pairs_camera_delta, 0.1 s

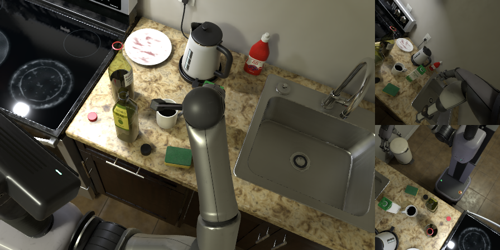R 34 -29 778, -10 47 88, 38 -80 47, 81, tips 13 -11 103, 20 89 104, 5 89 105, -8 34 56. Camera 2091, 9 -47 -88

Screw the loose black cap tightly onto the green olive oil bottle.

position x=-5 y=+3 z=+12 grip=-1 thumb thumb_x=+0 thumb_y=+5 thumb_z=+1 index index_x=+0 index_y=-8 index_z=+1 middle middle_x=+0 middle_y=-5 middle_z=+0 ring ring_x=+0 ring_y=-1 ring_z=+1
